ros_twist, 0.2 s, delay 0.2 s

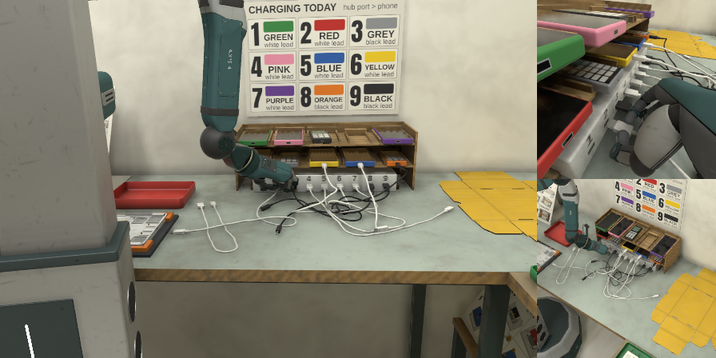R 295 -437 832, 58 -15 -80, -24 -97 2, 4, tips 18 33 106, 19 60 108, 7 45 62. Base. Camera -742 -262 1178, 95 -14 -29, -15 -99 -3

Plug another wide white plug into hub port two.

twist: {linear: {x: 0.004, y: 0.000, z: -0.002}, angular: {x: 0.00, y: 0.02, z: -0.01}}
gripper: {position: 0.000}
thumb: {thumb_x: -0.001, thumb_y: -0.039, thumb_z: 0.025}
index: {index_x: -0.006, index_y: 0.037, index_z: 0.026}
middle: {middle_x: 0.000, middle_y: 0.005, middle_z: -0.005}
cmd_vel: {linear: {x: 0.000, y: 0.000}, angular: {z: 0.00}}
